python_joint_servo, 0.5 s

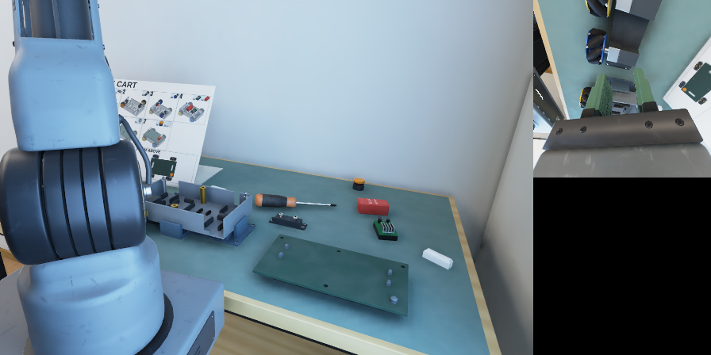R joints -39 26 101 0 54 -68, 415 291 121, 0 -1 -100, 95 31 0, 33. Torso joints 511. Base. Camera -190 -256 362, 91 23 -35, 26 -97 3
arm.servo_j([-0.689, 0.450, 1.762, -0.004, 0.934, -1.194])
arm.gripper.move(0.033)
torso.move(0.511)
base.move(0.000, 0.000, 0.000)

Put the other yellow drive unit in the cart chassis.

arm.servo_j([-0.733, 0.548, 1.632, 0.003, 0.960, -1.713])
